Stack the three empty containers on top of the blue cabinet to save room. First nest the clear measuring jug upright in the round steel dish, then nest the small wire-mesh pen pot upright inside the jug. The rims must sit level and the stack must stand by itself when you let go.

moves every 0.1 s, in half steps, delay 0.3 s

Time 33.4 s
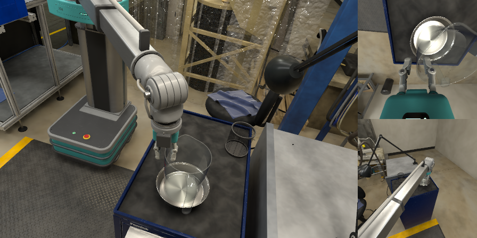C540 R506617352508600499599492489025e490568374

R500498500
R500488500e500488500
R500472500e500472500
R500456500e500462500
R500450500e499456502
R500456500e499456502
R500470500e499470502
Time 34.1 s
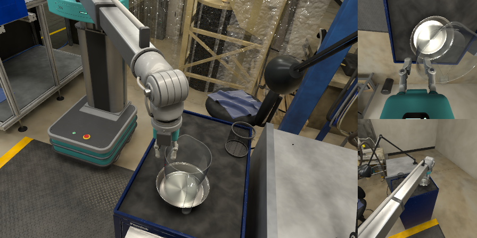C540 R506613352508600499599492489025e490563374

hold
hold
R518500516500506500506
R537498535500512500500
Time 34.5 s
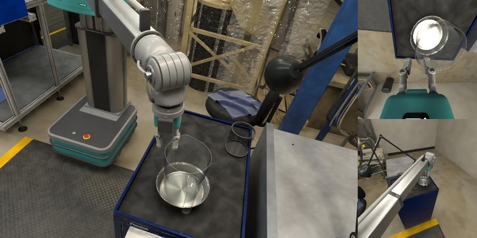C540 R506605352508600499599492489025e490556374

R555498552499520502500
R567500562501524503500
R578500569501526503500
R581500571501528503500
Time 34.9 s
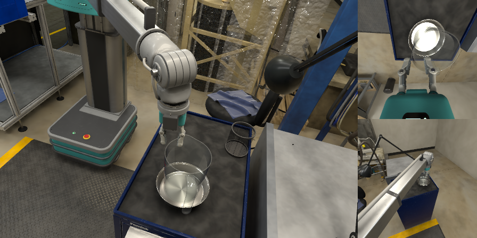C540 R512605357507600499598493483031e497556381

R580500572501528503500
R580500572502528504500
R582500573502528504500
R582500573501528503500
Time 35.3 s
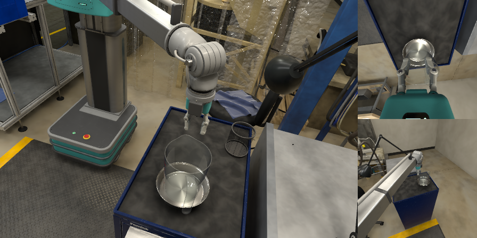C540 R529605372505600498593495463031e513556395

R577500570501526503500
R572500566502526501500
R563500555502522501500
R553500547502518501500
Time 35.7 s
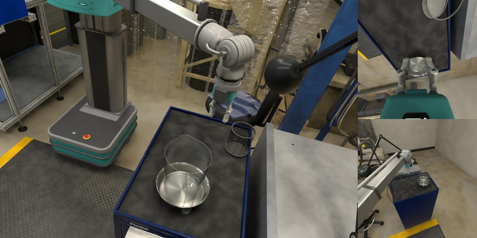C540 R547605388502600498583497444031e531556409

R539500536502514501500
R528500527502510501500
R518500516502506501500
R511500509
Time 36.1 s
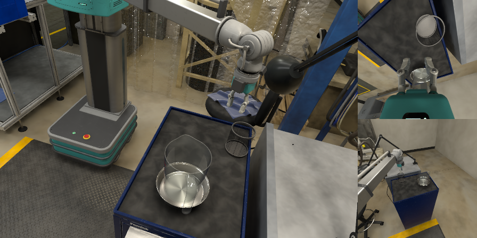C540 R560605400501600499573499431031e542556418

hold
hold
hold
R500504500
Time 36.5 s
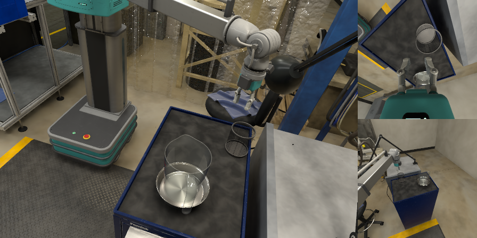C540 R563605403500600500570500429031e545556420

R500518500e499518502
R500536500e499534502
R500548500e499544502
R500552500e499544502
R500550500e500544500
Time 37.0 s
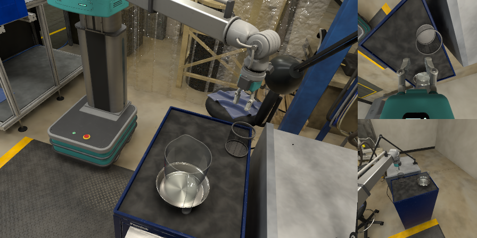C540 R563608403500600500570500429031e545560420

R500542500e500542500
R500528500e499528502
hold
hold
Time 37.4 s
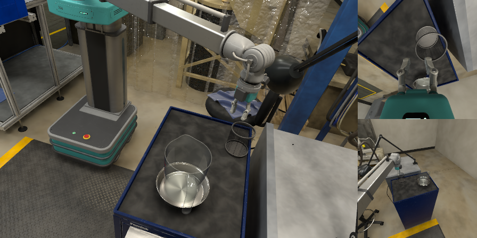C540 R563618403500600500570500429031e545570420

hold
hold
hold
R500510500e499510502
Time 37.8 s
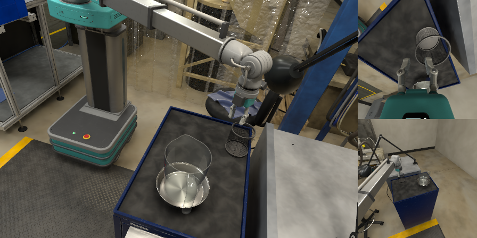C540 R563620403500600500570500429031e545572420

R500526500e499526502
R500538500e499538502
R500538500e499538502
R500528500e499528502
hold
